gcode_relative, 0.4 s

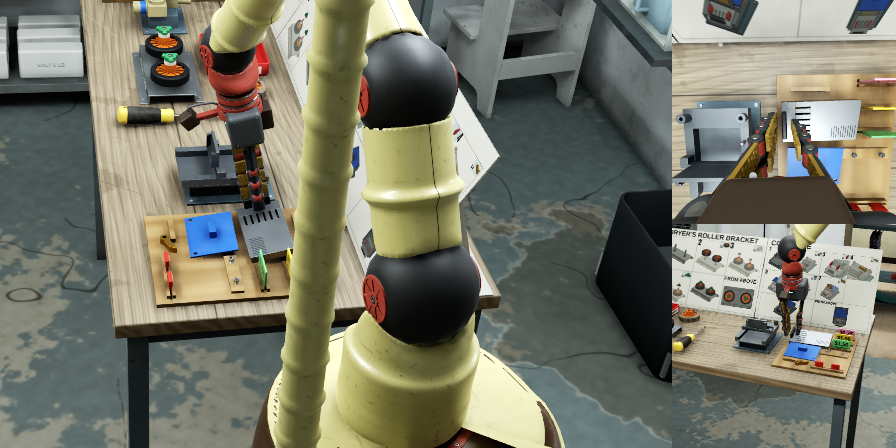R 599 -116 51, -6 -19 -98, -95 30 0, 22. Base. Camera -681 656 1113, 65 -48 -60, -53 -84 10

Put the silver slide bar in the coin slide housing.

G91 G1 X0.1 Y-0.5 Z-0.8 A0.0 B0.0 C0.0 S0.0
